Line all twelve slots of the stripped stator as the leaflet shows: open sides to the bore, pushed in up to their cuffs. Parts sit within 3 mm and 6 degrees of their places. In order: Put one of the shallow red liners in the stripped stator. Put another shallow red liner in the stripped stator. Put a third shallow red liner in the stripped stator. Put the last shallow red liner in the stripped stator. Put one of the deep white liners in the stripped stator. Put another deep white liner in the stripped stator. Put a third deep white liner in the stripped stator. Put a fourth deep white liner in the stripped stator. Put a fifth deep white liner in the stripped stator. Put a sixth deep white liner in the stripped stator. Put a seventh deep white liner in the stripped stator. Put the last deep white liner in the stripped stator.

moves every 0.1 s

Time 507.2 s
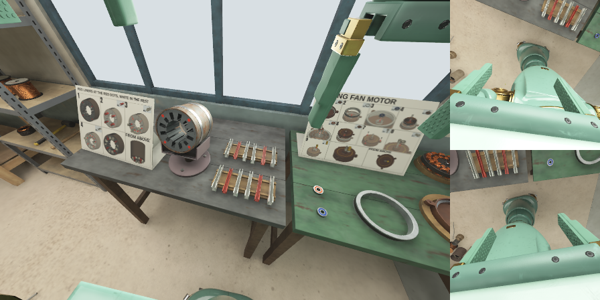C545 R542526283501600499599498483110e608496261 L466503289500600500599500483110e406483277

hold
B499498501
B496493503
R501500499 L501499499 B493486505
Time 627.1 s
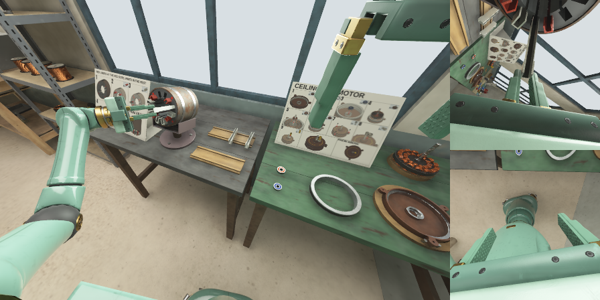C545 R542526283501600499599498483110e608495261 L441569367590509542491409540015e403592279

L502501503
hold
hold
hold
L503502505
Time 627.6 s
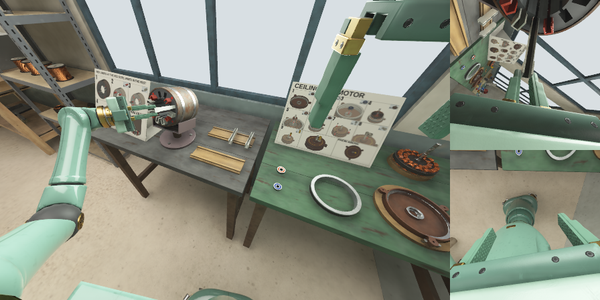C545 R542526283501600499599498483110e608495261 L442569368590509542491409540015e404592280

L506504511
L509507519
L510509523
L511509525
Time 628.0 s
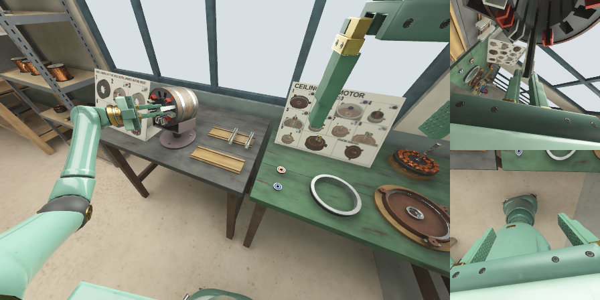C545 R542526283501600499599498483110e608495261 L445572375591509542491409540015e408590285

L511510525e518490521
L510509522e517489519
L508507519e513489516
L506505514
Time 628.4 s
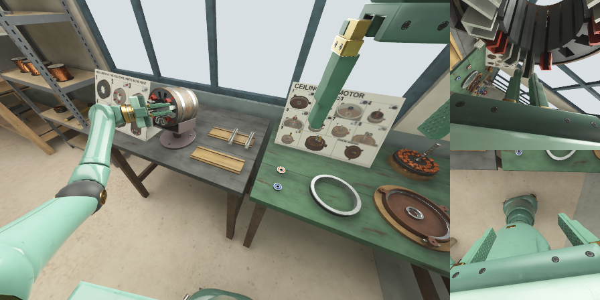C545 R542526283502600499599498483110e608496261 L450576385591509542491409540015e415585293

L505504510
hold
hold
hold
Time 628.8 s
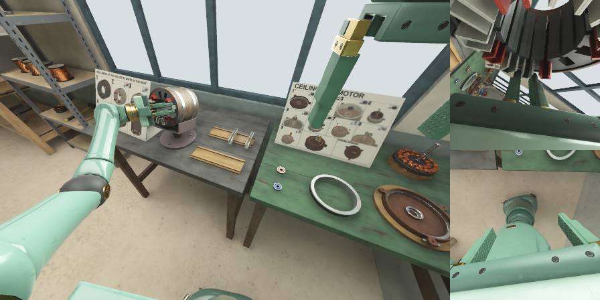C545 R542526283501600499599498483110e608496261 L451577387590509542491409540015e416584296

hold
hold
L500500501500500500515
L500500501500500500505
hold
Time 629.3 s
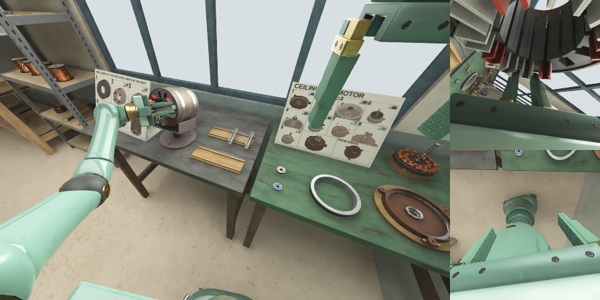C545 R542526283501600499599498483110e608496261 L451577387590509542491409540020e416583296

hold
L499498498
L497496492
L495494485500500500510
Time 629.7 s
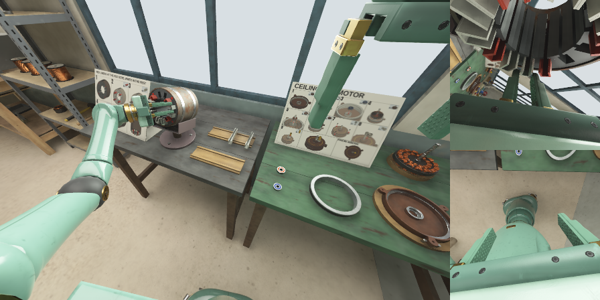C545 R542526283501600499599498483110e608496261 L450576385590509542491409540023e416584294

L494490471500501501500
L497486459502502503500
L506486455504504508500
L516488458507506513500
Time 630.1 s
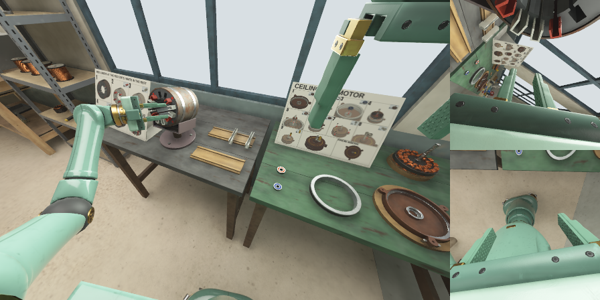C545 R542526283501600499599498483110e609496261 L451571370590515540500407536030e408591284

L524492464509507515500e492506487
L527495470510507515500e497505493
L529497475510506515500e500503497
L531500479511506515500e502502500
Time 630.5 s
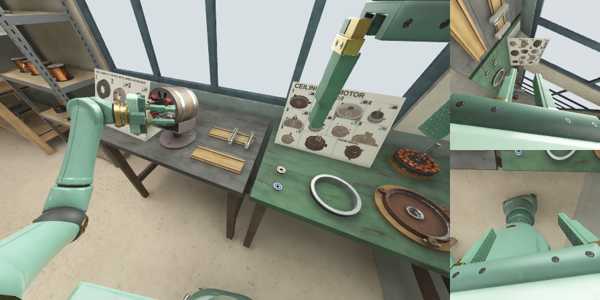C545 R542526283501600499599498483110e608496261 L462570358588530536523405522030e406593279

L534502482511506516500e506501503
L534504486511505515500e509501506
L534506490512505515500e512501508
L534508494512504515500e515501509
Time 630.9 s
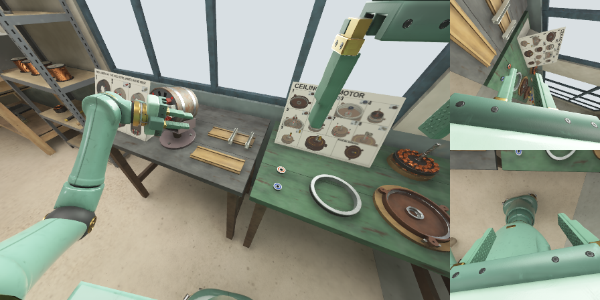C545 R542526283502600499599498483110e608495261 L476572353583543536545411503030e409594281

L533510498511504515500e518501511
L532513501511503515500e520501511
L532515505511503516500e523501511
L529517508511503516500
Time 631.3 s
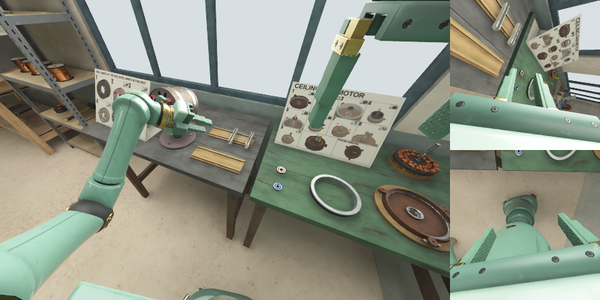C545 R542526283502600499599498483110e608496261 L489578354573555540564424487030e418595286

L527519512512502516500
L525521515512502515500
L523522518511501515500
L521525520511501516500
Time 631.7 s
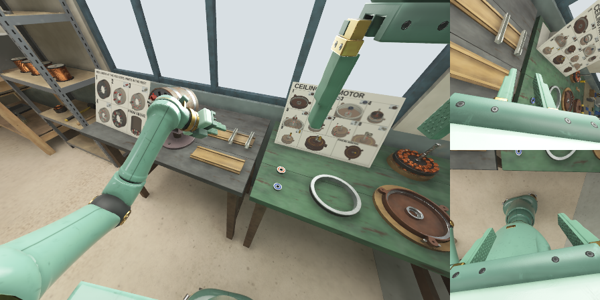C545 R542526283502600499599498483110e608496261 L499587361561563548578444474030e428595289

L518527522511501516500
L515528524512500516500
L512528526512500516500
L509529526511500516500
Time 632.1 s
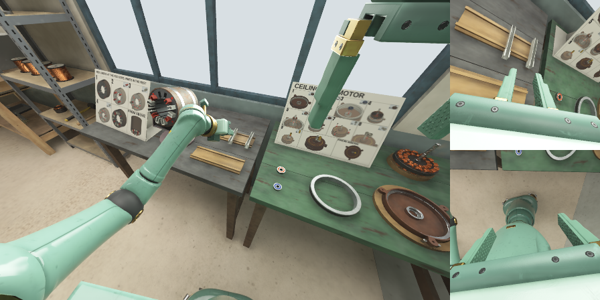C545 R542526283502600499599498483110e608496261 L505599372546567558588469465030e437594292

L506531526510499516500
L505531525510499516500
L502533525509499515500
L501534524507500513500
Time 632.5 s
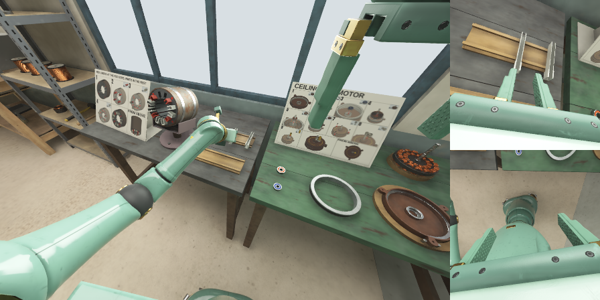C545 R542526283502600499599498483110e608496261 L507612383531567567593494463030e443592294

L498528517504500509500
L498520510
L497510504501499501500
hold
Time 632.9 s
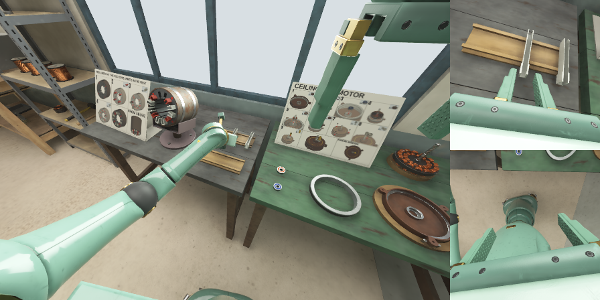C545 R542526283501600499599498483110e608496261 L507619387526567569593501464030e446591295

hold
hold
L501504502
L501508505
L502513507
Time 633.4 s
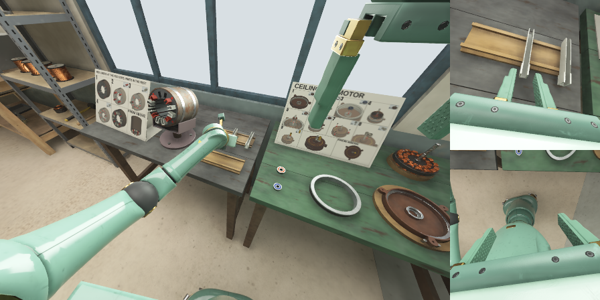C545 R542526283501600499599498483110e608496261 L507621388526567569593501464030e447591295

L502516507
L502516504
L501514502
L500510500
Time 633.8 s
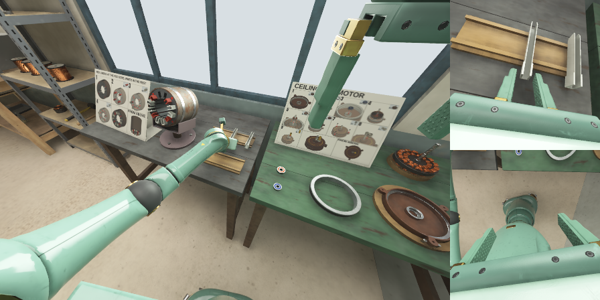C545 R542526283501600499599498483110e608496261 L508628390526567569593501464030e449590295

L500506500
hold
hold
hold
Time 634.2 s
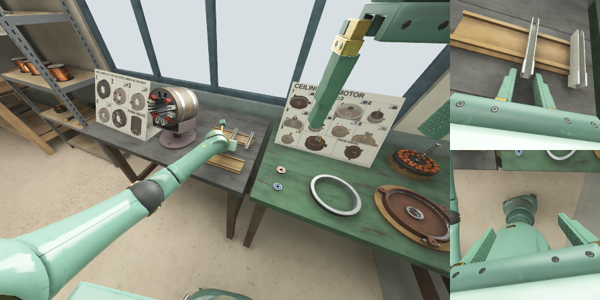C545 R542526283501600499599498483110e608496261 L508630390526567569593501464030e450590295

L499500500499500500470
hold
hold
hold
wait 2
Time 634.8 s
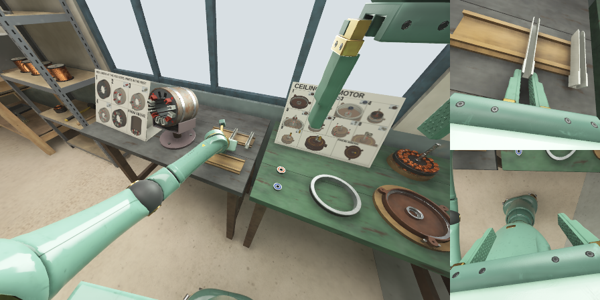C545 R542526283501600499599498483110e608496261 L508630390526567569593501464015e450590295

L497492494502500503500
L494485488503501506500
L490480485504500511500
L487479484505500516500
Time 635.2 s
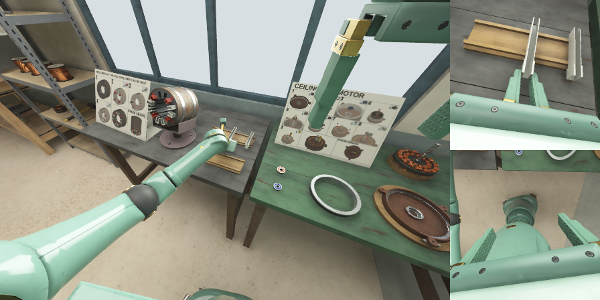C545 R542526283501600499599498483110e608496261 L505624386519567572592513463015e447592294

L486478485506500519500
L484480485506500519500
L483480485506500519500
L482479485505500519500e493503498
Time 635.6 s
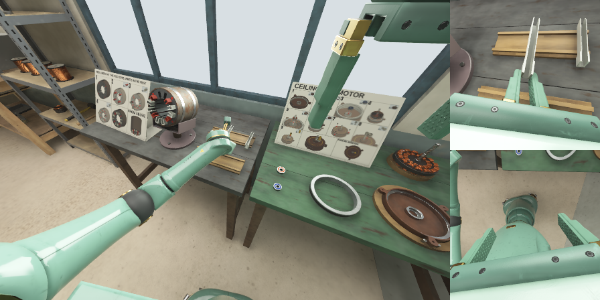C545 R542526283501600499599499483110e608496261 L499616380504564577586537465015e444595291

L482479485505500519500
L480478485505500519500
L479477484504501519500
L478477484504501519500
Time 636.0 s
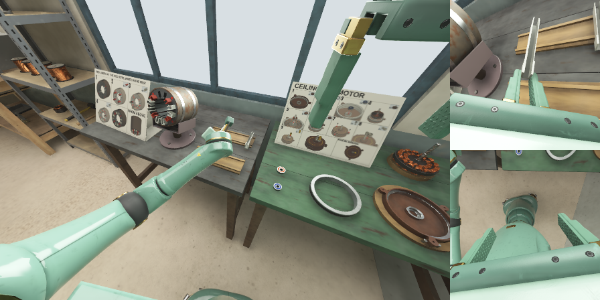C545 R542526283501600499599499483110e608495261 L490605373487556582570564467015e441596290

L477477484504501519500
L476477484505501519500
L476477485505502519500
L474477485505502519500e481498499
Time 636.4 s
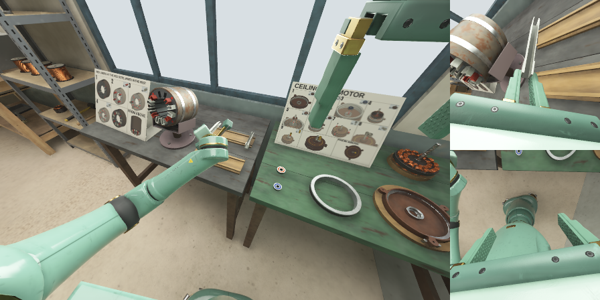C545 R542526283501600499599499483110e608495261 L480595366476545586549582470015e436597288

L474477486504502519500e480496500
L474477487504502519500
L474477488505502519500
L474476489505502519500
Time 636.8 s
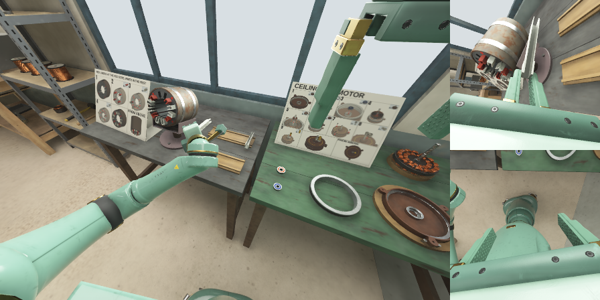C545 R542526283501600499599499483110e608496261 L471587362469534589527593474015e426596288

L474477490505503519500
L473477490505503519500
L473478492505503518500
L474479493504503518500e465480500
